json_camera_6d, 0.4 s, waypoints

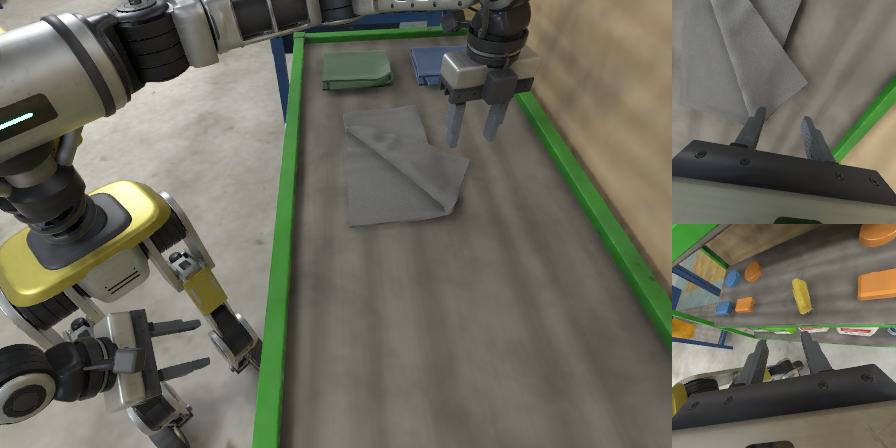R -207 176 570, 60 6 80, 36 87 -33, 46. L 202 -134 581, 5 66 75, 98 -18 10, 50. Camera 1449, -4 -66 -75
{"right": {"position": [-0.207, 0.176, 0.570], "rotation": [0.718, -0.481, -0.503, 0.355, 0.875, -0.330], "gripper": 0.046}, "left": {"position": [0.202, -0.134, 0.581], "rotation": [-0.205, -0.730, 0.652, 0.978, -0.185, 0.101], "gripper": 0.050}}

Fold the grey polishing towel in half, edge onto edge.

{"right": {"position": [-0.207, 0.176, 0.570], "rotation": [0.717, -0.482, -0.503, 0.356, 0.874, -0.330], "gripper": 0.046}, "left": {"position": [0.216, -0.128, 0.651], "rotation": [-0.573, -0.601, 0.557, 0.818, -0.456, 0.350], "gripper": 0.026}}
